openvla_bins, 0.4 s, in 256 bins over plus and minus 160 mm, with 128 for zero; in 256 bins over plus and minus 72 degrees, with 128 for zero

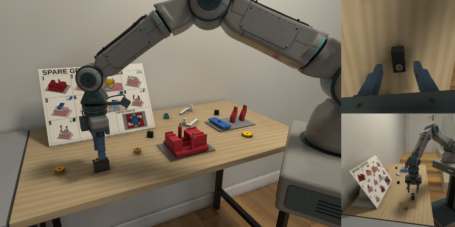R -214 112 698, -1 94 34, 46 31 -83, 51. Base. Camera 415, 1 -94 -34

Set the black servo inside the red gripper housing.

128 134 130 128 128 127 119 128 128 128
